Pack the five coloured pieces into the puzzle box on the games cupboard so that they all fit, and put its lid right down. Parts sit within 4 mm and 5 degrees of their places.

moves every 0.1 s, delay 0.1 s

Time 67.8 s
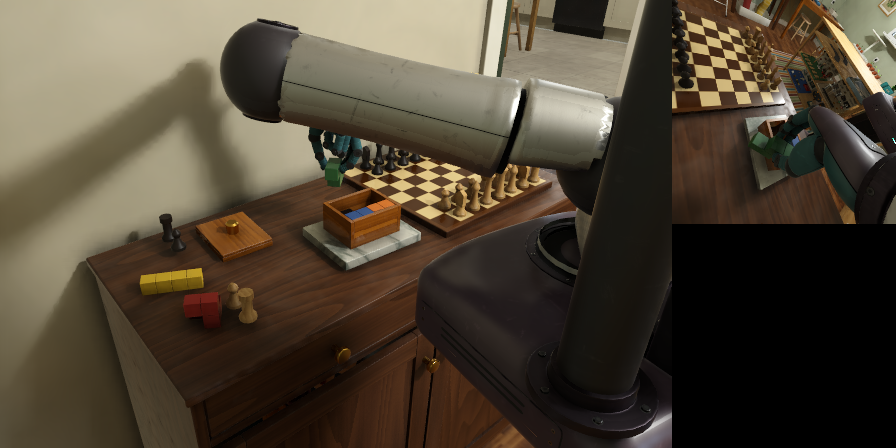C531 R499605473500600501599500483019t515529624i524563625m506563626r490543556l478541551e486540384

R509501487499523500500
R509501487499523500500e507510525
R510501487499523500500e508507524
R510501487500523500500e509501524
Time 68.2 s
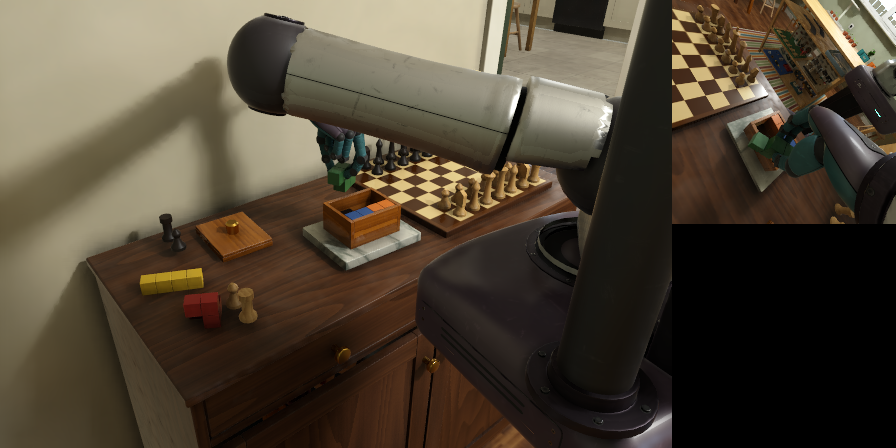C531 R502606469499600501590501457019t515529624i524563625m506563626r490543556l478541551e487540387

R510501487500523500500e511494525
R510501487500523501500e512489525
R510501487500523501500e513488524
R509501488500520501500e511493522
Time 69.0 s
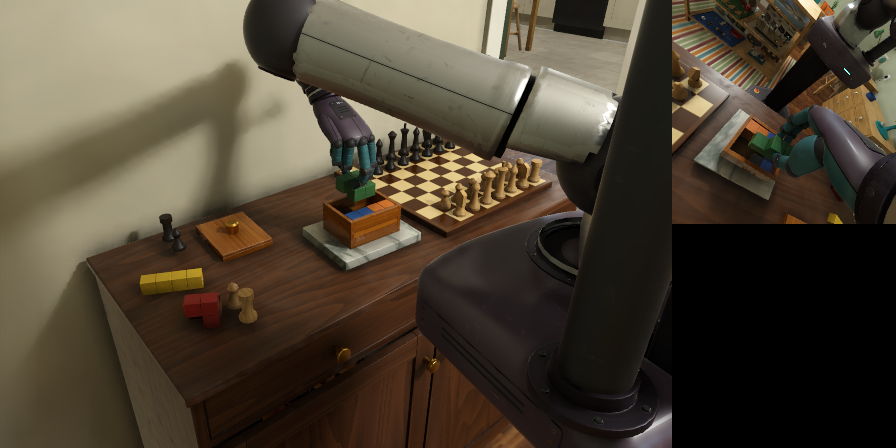C531 R507606461500600501559501420019t515529624i524563625m506563626r490543556l478541551e491532392

R502501498
hold
hold
hold
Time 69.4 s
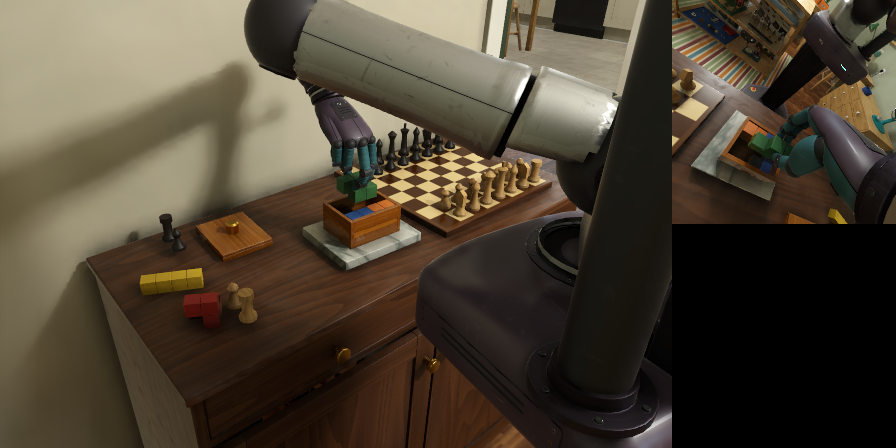C531 R507606461499600501557501418019t515529624i524563625m506563626r490543556l478541551e491532393

hold
R501501499499498499500
R500501498499496498500
R500503498
R500504497
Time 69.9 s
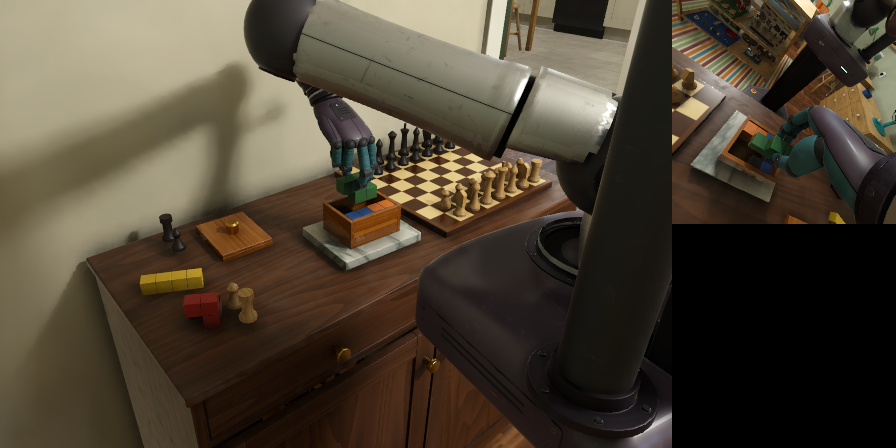C531 R507607461501600500559499419019t515529624i524563625m506563626r490543556l478541551e491532393

R501505498
R502506498
R502506499
R502506499
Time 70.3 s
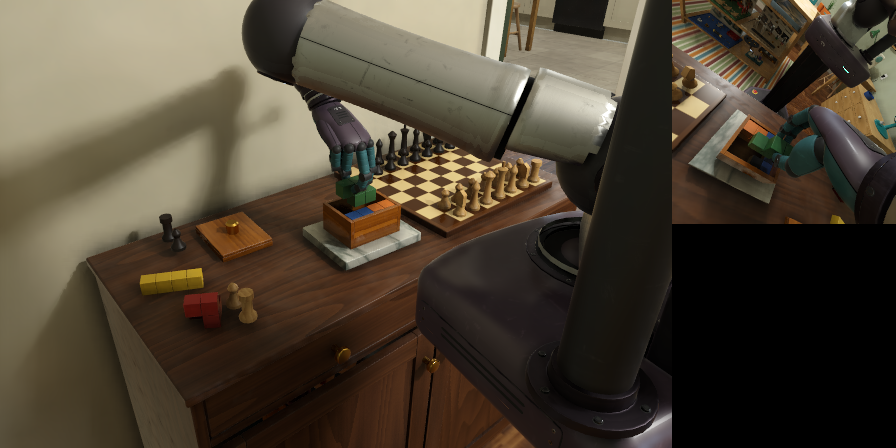C531 R507608460501600500560499420019t515529624i524563625m506563626r490543556l478541551e491533392

R501506499
R501507499
R502507499
R502507499
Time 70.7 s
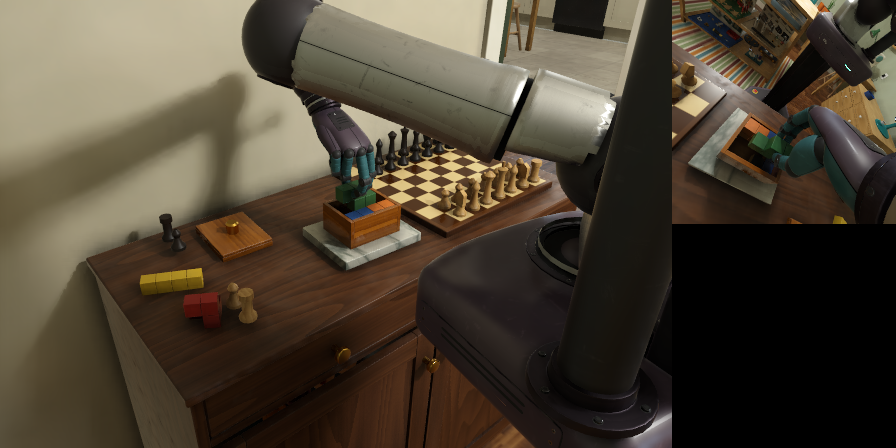C531 R507611460501600500560499420019t515529624i524563625m506563626r490543556l478541551e490534393

R502507499
R502506499
R502505499
R502504498
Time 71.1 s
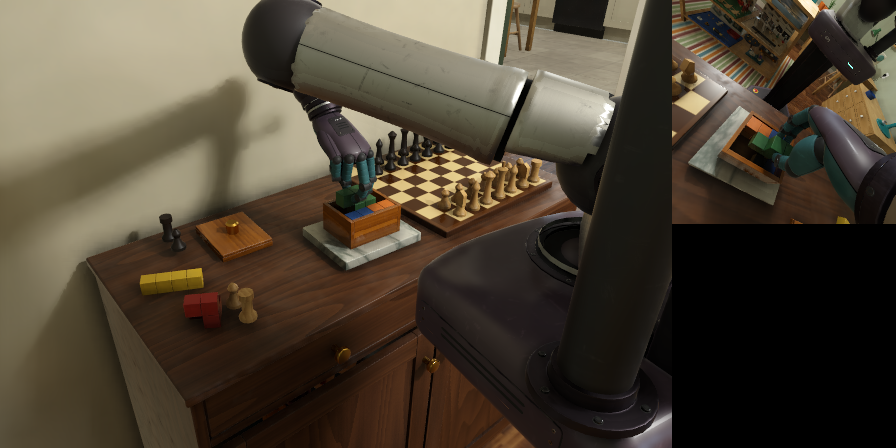C531 R507613460501600500560499420019t515529624i524563625m506563626r490543556l478541551e490535393

R502503498
R503502498
hold
R502500498
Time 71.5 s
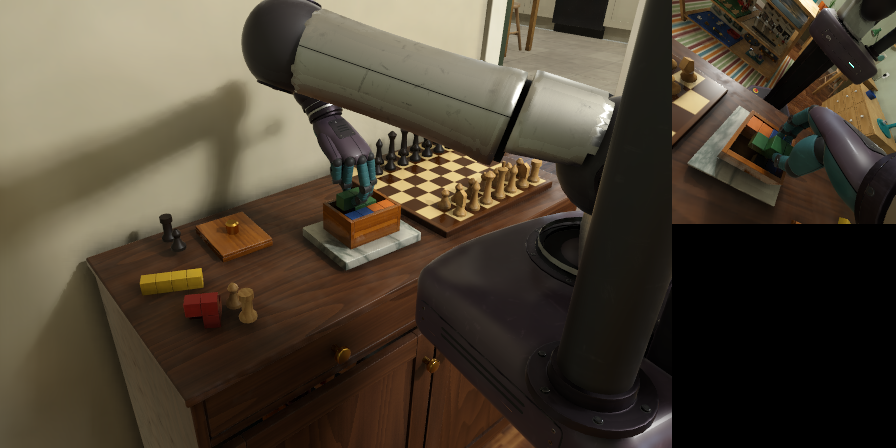C531 R507614460501600500559499420019t515529624i524563625m506563626r490543556l478541551e490536393

R502500498
hold
R502500498
R502500498
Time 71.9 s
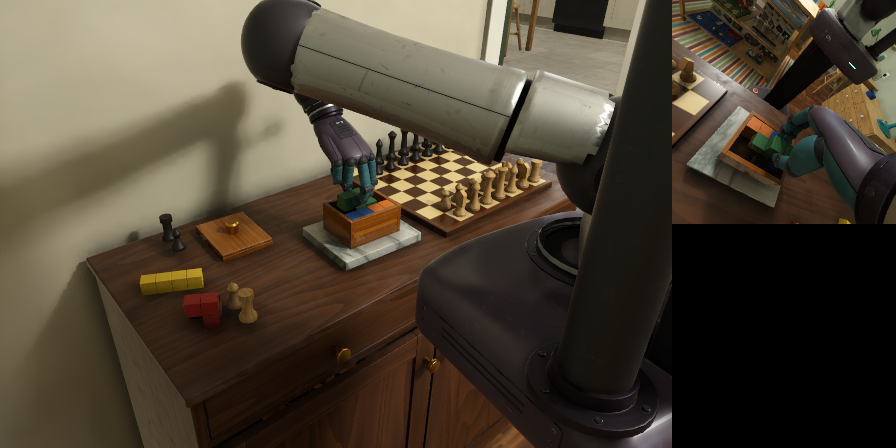C531 R508614460501600500559499420019t515529624i524563625m506563626r490543556l478541551e490535393

hold
R502500498
hold
hold
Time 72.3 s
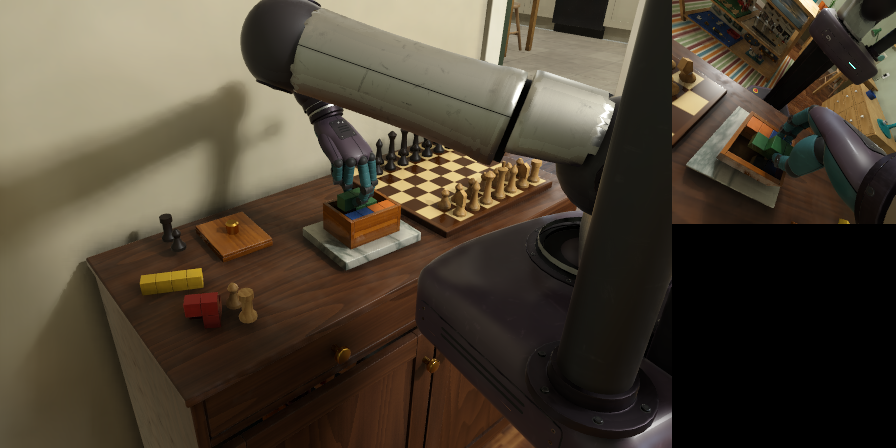C531 R508614459501600500560499420019t515529624i524563625m506563626r490543556l478541551e490535392

hold
hold
R501501499
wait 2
R501502499
hold
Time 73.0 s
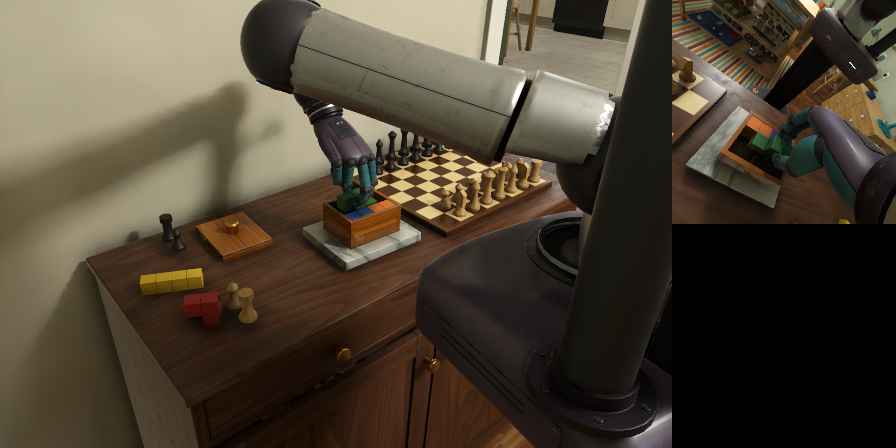C531 R508614459501600500560499420019t515529624i524563625m506563626r490543556l478541551e490535392

R501502499
hold
R501501499
R502502499
hold
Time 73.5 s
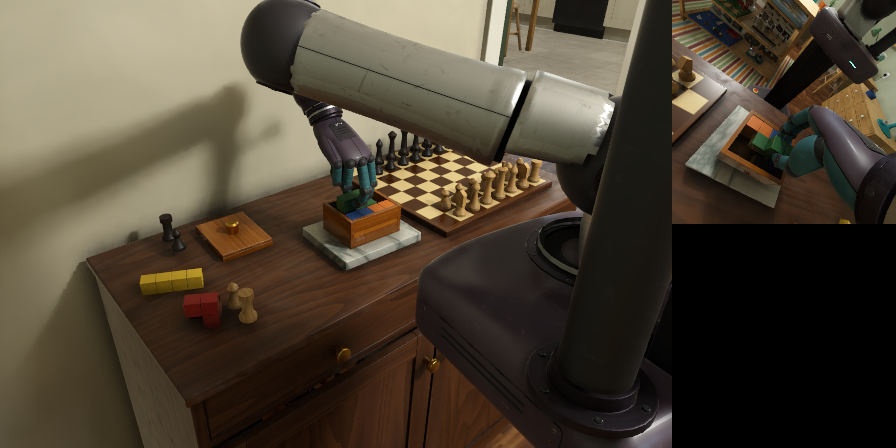C531 R507614459501600500560499420019t515529624i524563625m506563626r490543556l478541551e490536392

R502502499
hold
R502502499
hold
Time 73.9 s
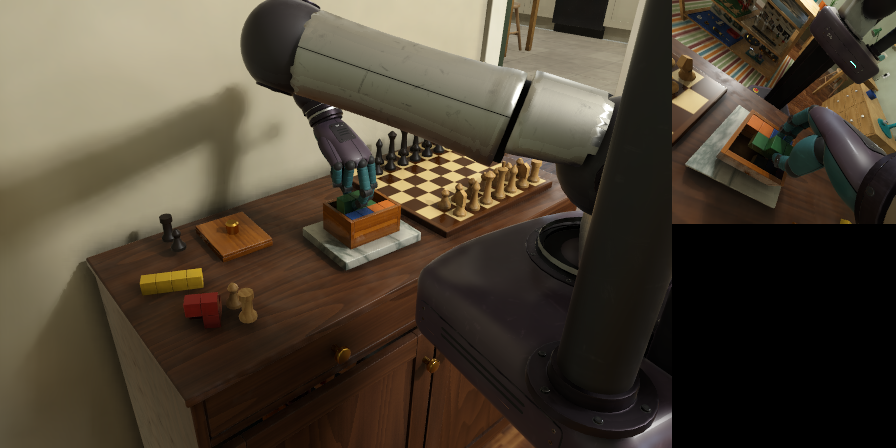C531 R507615459501600500560499420019t515529624i524563625m506563626r490543556l478541551e490536393

R502502498
R501502498
hold
R500502498
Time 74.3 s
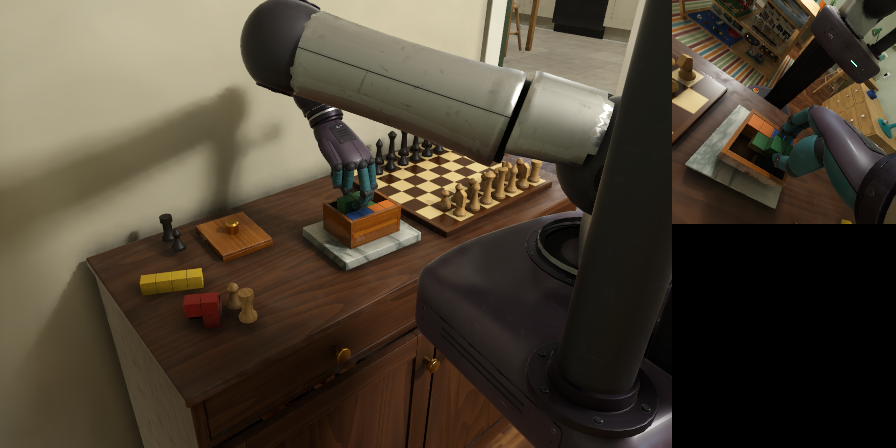C531 R507616459501600500560499420019t515529624i524563625m506562625r490543556l478541551e490536393

R501502498
R501502498
hold
hold
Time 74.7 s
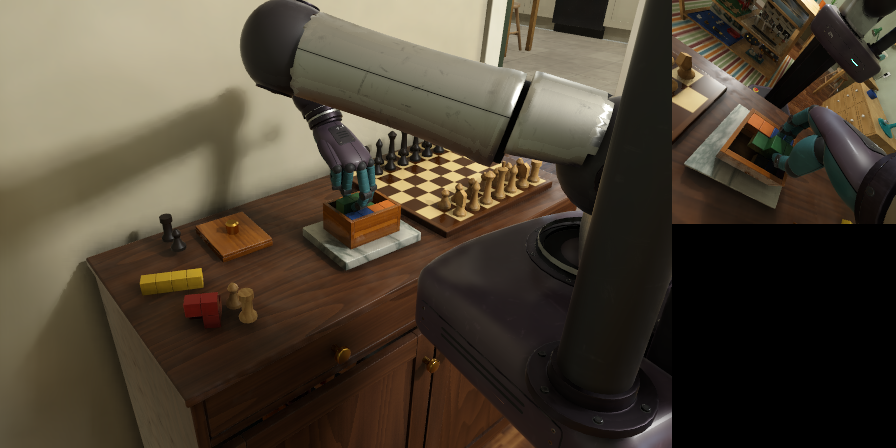C531 R507616459501600500560499420019t515529624i524563625m506562625r490543556l478541551e490536392

hold
R501502499
Rt500511497i499495499m500495498
R501502499t500504499i500498499m500498499
R501501499t500499500i500501500m500501500
Rt500497500i500503500m500503500
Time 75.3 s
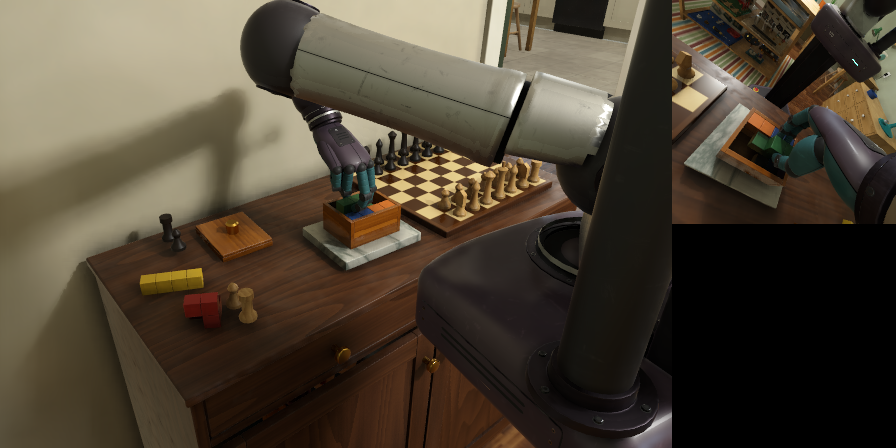C531 R507617459501600500559499420019t515529624i524563625m507563625r490543556l478541551e490537393

hold
hold
Rt500498500i500502500m500503500
Rm500503500
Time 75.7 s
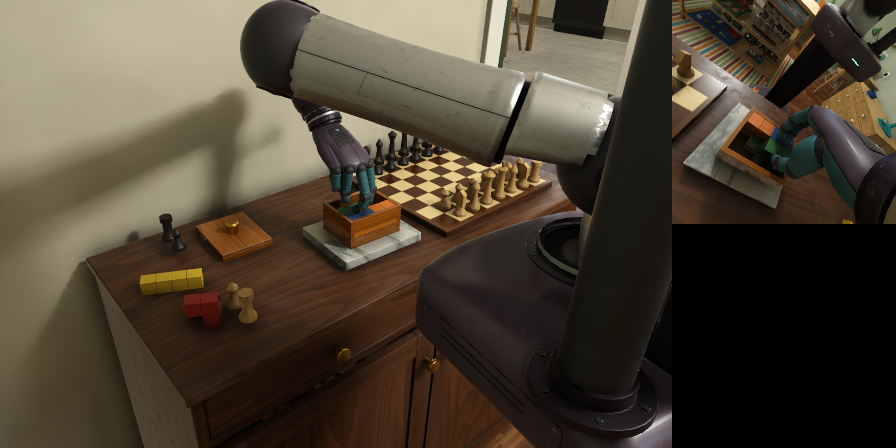C531 R507617459501600500560499420025t515526624i524566625m507565625r490543556l478541551e490537393

hold
hold
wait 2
R502498499
R502496499
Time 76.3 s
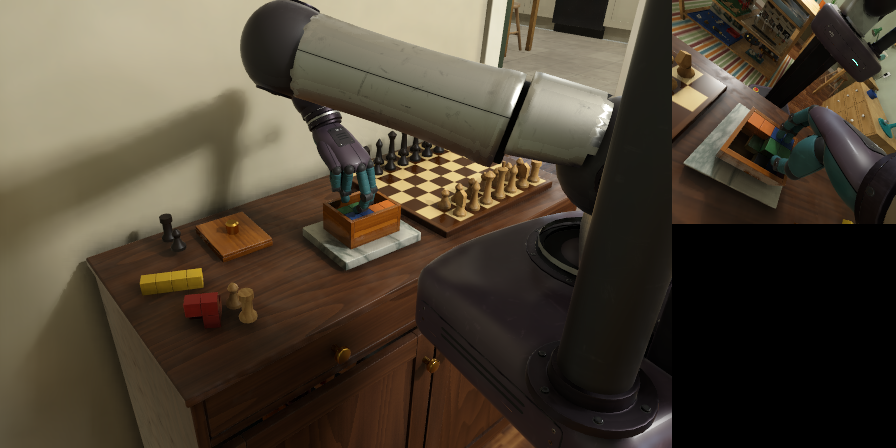C531 R507617459501600500560499420028t515524624i524568625m507568625r490543556l478541551e490537393

R502492499500498501500m500501500r500499502l500499501
R501489498500496501500i500501500r500496503l501497503
R497487495500489500500r500499505l501498505
R492487490500483500500i500501500m500501500r500499503e495504490
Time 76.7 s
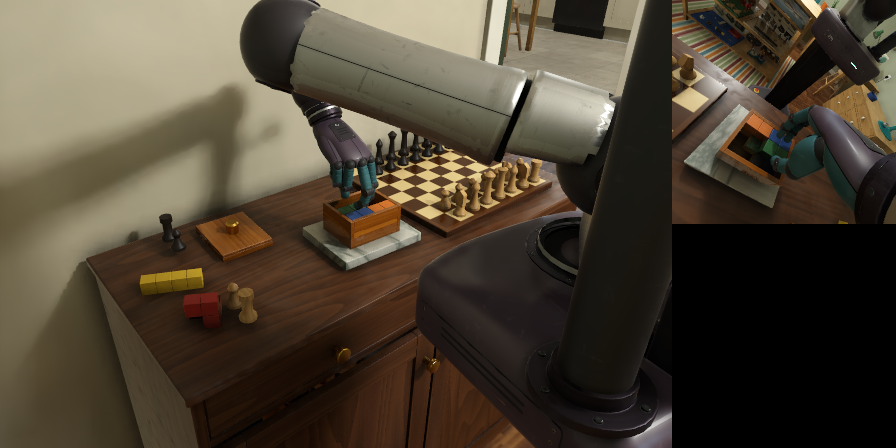C531 R507614459500600500562500421029t515524624i524568625m507569625r490540558l479539553e490535392

R487491485500478500500r500501505l500500502
R484494482500477500500i500501500l500500502
R483497482500476500500r500501503
R483499481500476500500r500500502l500500502
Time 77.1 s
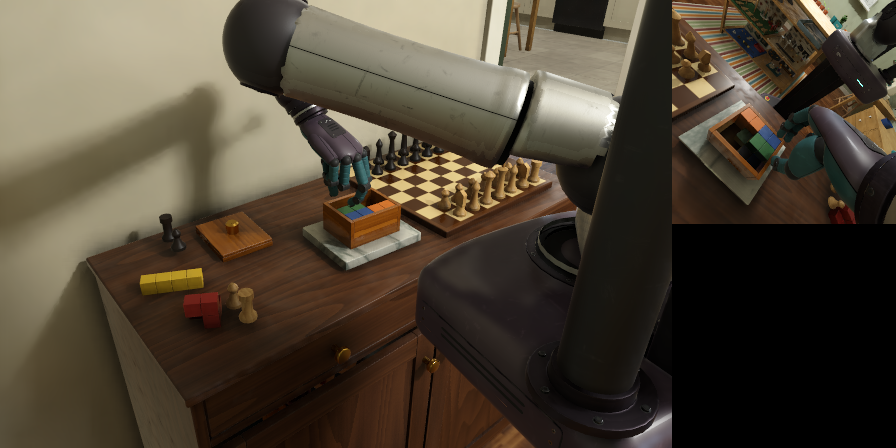C531 R502611454501600500579499439030t515524624i524569625m507570625r490541564l478539557e487533383

R484500481500476500500
R484500481500476500500t500499500m500501500r500499501l501500502
R483499481500476500500r500499501
R483499481500476500500i500501500e496506477
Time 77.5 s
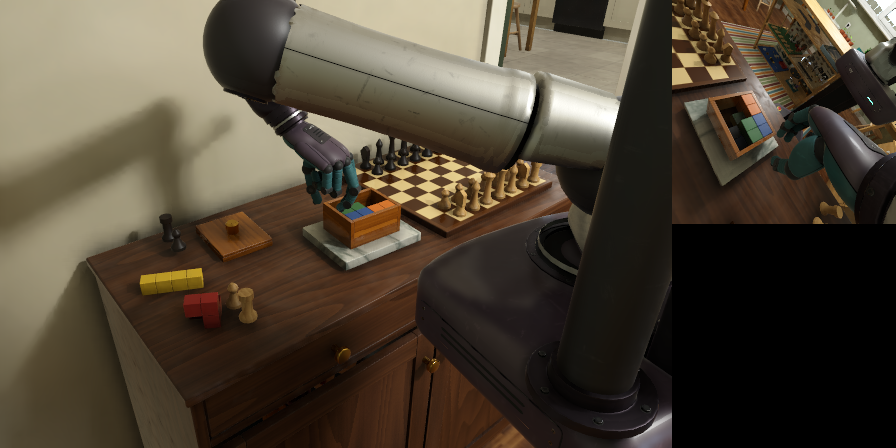C531 R496611448501600500593499464031t515524624i524570625m507570625r490541565l479539559e485531371

R482500481500476500500
R483501481501476500500
R482501480501476500500
R482501480500476500500t500499500
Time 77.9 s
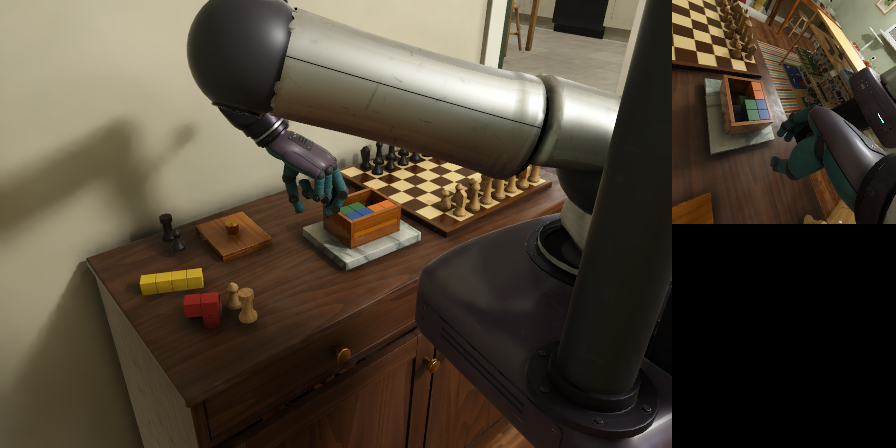C531 R490611442500600500600500492032t515523624i524570625m507570625r490540566l479539560e485530358

R482500480500476500500
R483500481500476500500i500501500m500501500
R483499481500476500500
R484500481500477500500
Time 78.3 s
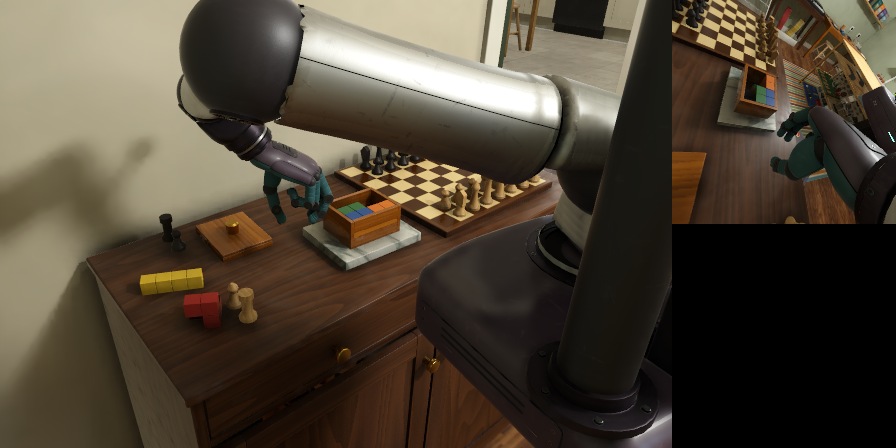C531 R483611435501600500598499520033t515523624i524571625m507571625r490540566l479539560e487528347

R483500481500477500500
R483500481501476500500t500499500e504502482
R482499481501476501500e505501482
R483499480500476501500m500501500e505501484
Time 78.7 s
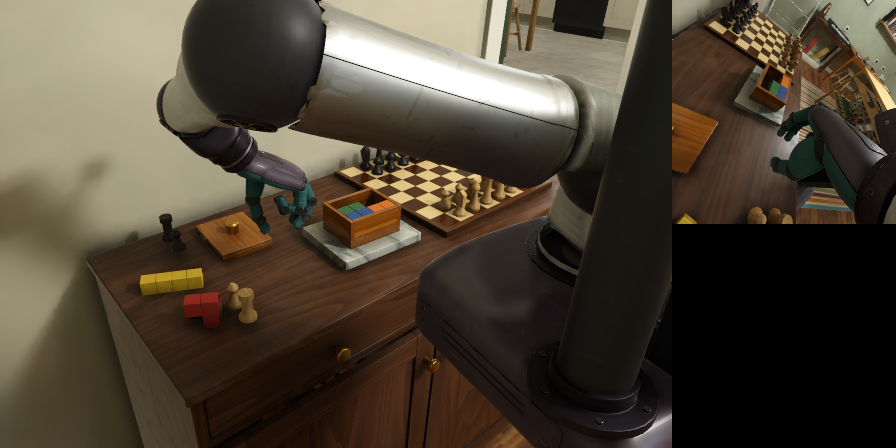C531 R477611429501600500588499547034t515522624i524571625m507571625r490540566l479539560e490526337

R483500480500476500500e505499487
R483500480500476500500e505499488
R482500480500476500500e505497490
R482499481500476500500t500499500i500501500
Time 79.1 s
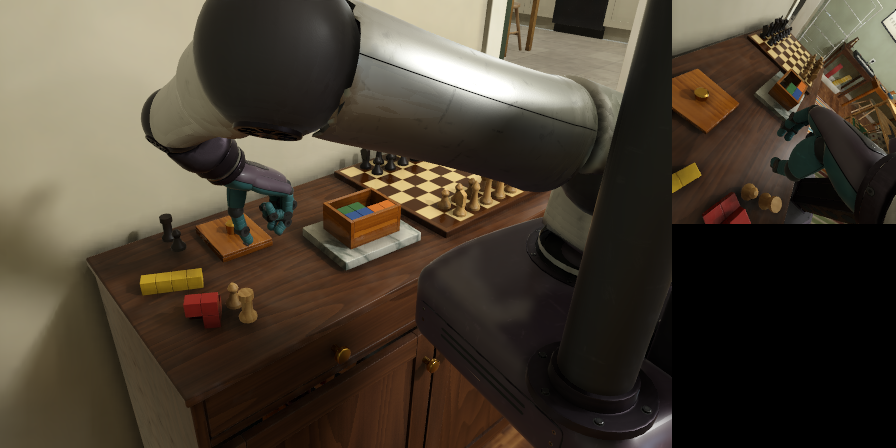C531 R471610422500600500572500570035t515522624i524571625m507572625r490540566l479539560e494524327

R482500481500476500500
R483500481501476501500i500501500
R483500481500476501500
R483499481500476501500
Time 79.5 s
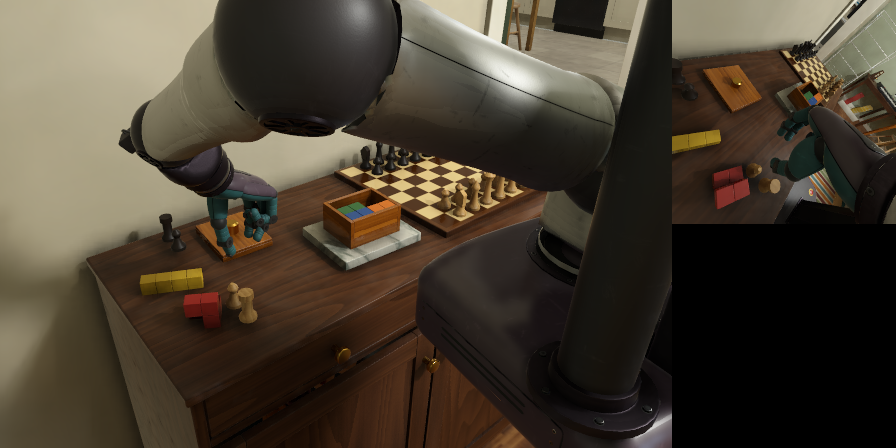C531 R464610416500600500549500587036t515521624i524572625m507572625r490540566l479539560e499521321

R483500482500477500500
R482500481500477500500
R482501481500476500500
R484503481500476501500
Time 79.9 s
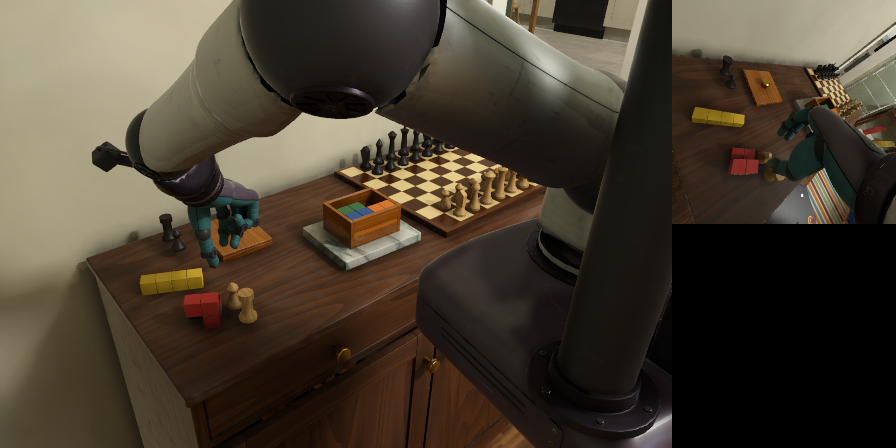C531 R458610410500600500523500597036t515521624i524573625m507572625r490540566l479539560e503517317

R486507482500476501500
R487513484501477501500
R492518489501481500500
R496522494500487500500
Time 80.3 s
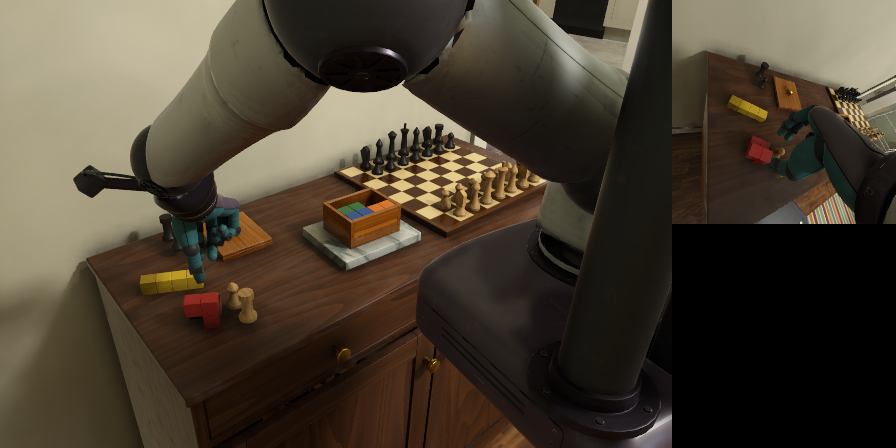C531 R452613404500600500495500600036t515521624i524573625m507572625r490540566l479539560e507513316

R500521498500493500500
R501518499
R501513499
R501509499
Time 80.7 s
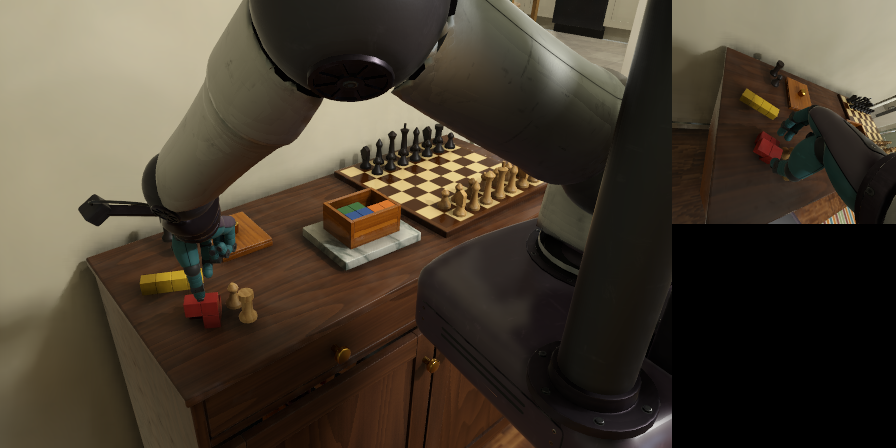C531 R452620404500600500486500599036t515521624i524573625m507572625r490540566l479539560e505514317

R501505499
hold
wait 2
R502501499
R502502499
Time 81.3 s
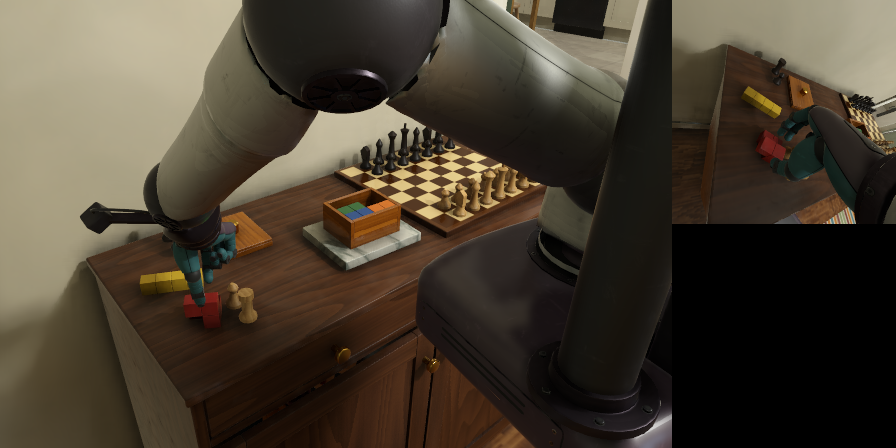C531 R452621403500600500486500599036t515521624i524573625m507572625r490540566l479539560e504516317

R502505499
R501507499i500499500
R501509500
R502509500t500502500m500499500
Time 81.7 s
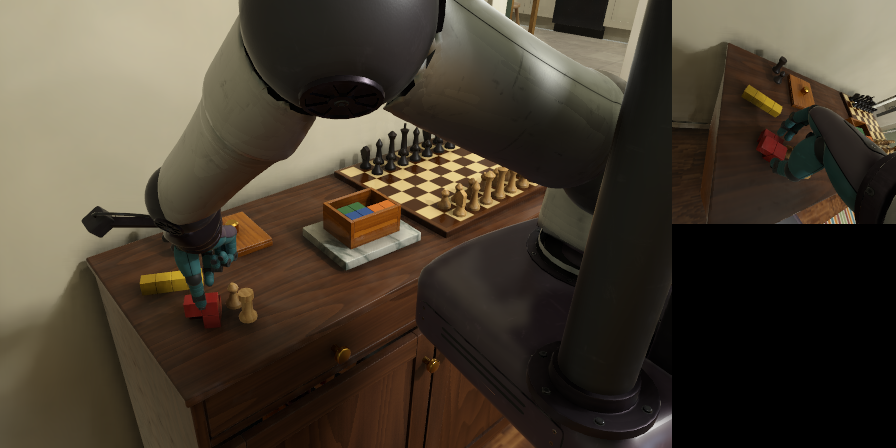C531 R452623403500600500486500599036t515521624i524572625m507572625r490540566l479539560e503517317

R502510500499500500500t500501500
R501509500
R501507500
R501505500
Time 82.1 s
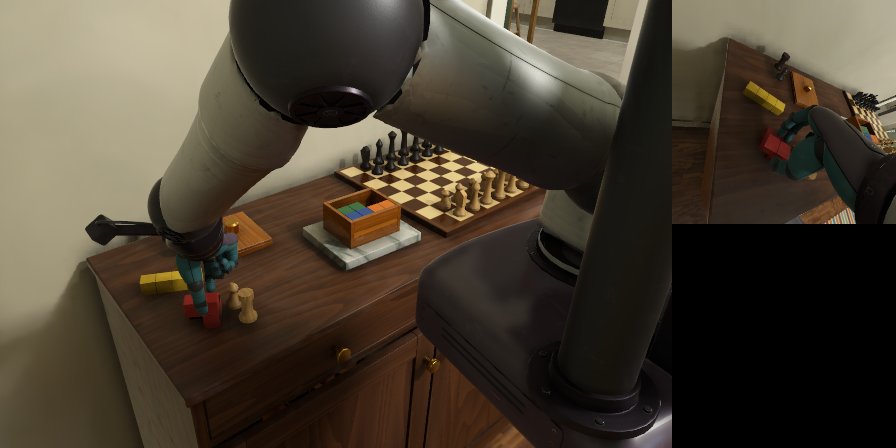C531 R452626404500600499486501599034t515522624i524572625m507571625r490540566l479539560e502518318

hold
hold
hold
Rt500505500i500495500m500495500
hold
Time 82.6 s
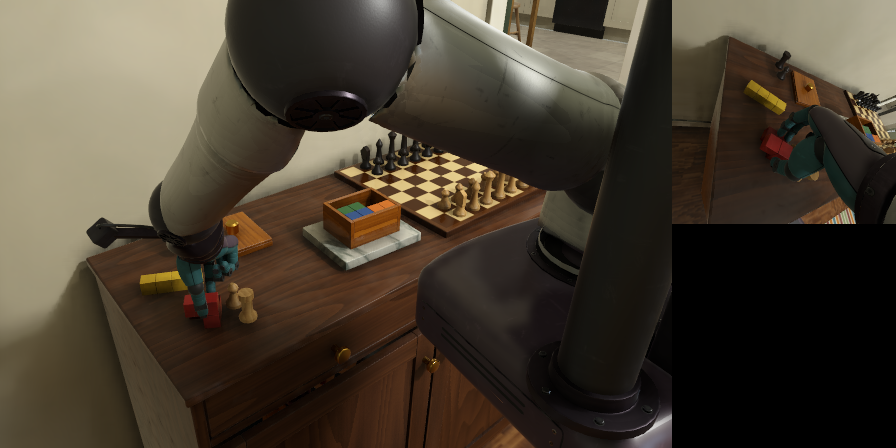C531 R452627404500600499486501599034t515522624i524571625m507571625r490540566l479539560e501519319

Ri500495500m500495500
Rt500504500i500495500m500495500
Rt500504500i500495500m500495500
Rt500504500i500495500m500495500
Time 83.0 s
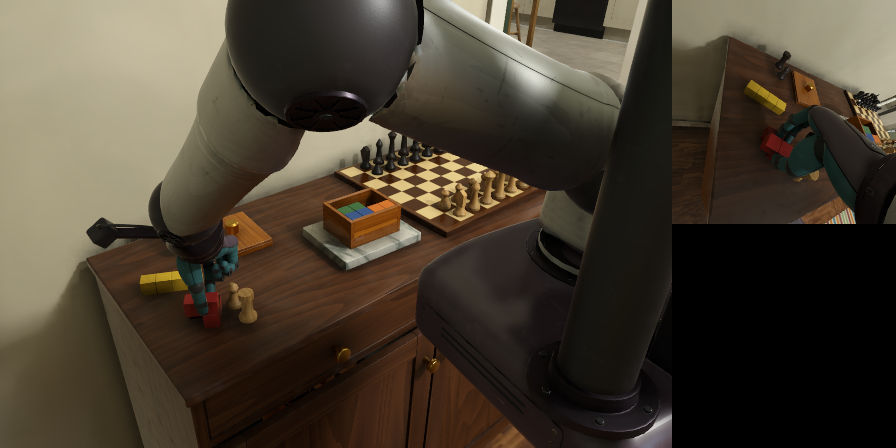C531 R452627404500600499486501599022t515528624i524565626m507564626r490540566l479539560e501519319

Rt500502499i500499499m500498499
Rt500507498i499498499m499497498r500500498l500500499
Rt501511497i499496499m499496498r500500497l500500497
Ri499496499l501500497
Ri499495498m500495498r500500497
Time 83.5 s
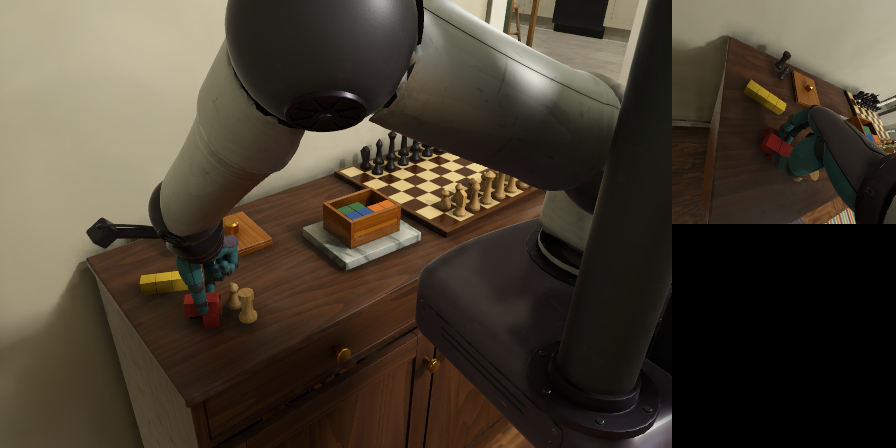C531 R452627404500600499486501599020t515528624i524564625m506563625r490540564l479539558e501519319

Rr500500497l501501497
hold
Ri500495499r500500497l500500498
Rl500500498
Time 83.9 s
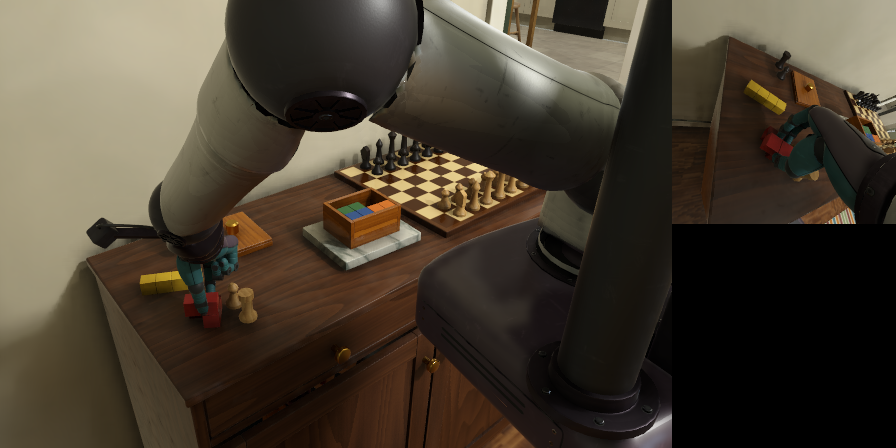C531 R452627404500600499486501599019t515529624i523563625m506563625r490540561l480540555e501519319

Rr500501497l500500498
Rt500512497i499494499m500494498l500501498
R502497499t501514496i499493498
R502493499m499493498r499501499l500501499
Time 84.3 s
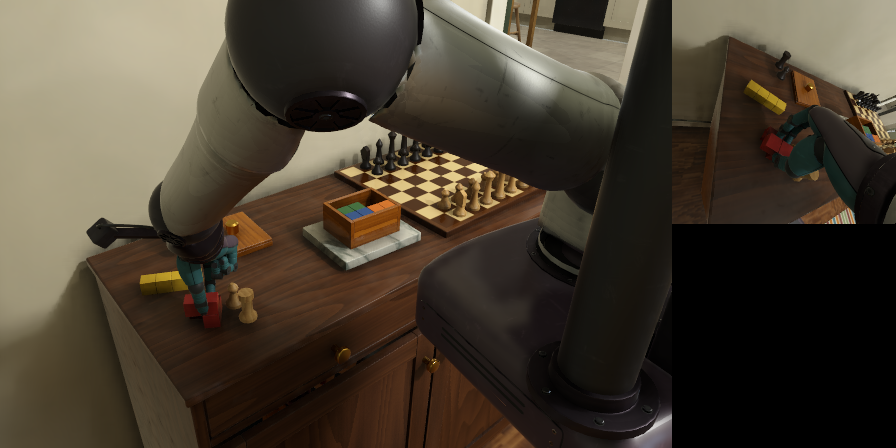C531 R452627404500600499486501599019t515529624i524563625m506563625r491541558l479540552e501519319

R502486498t501514496l500501499
R502478498r499501499
R502469499
R502462499
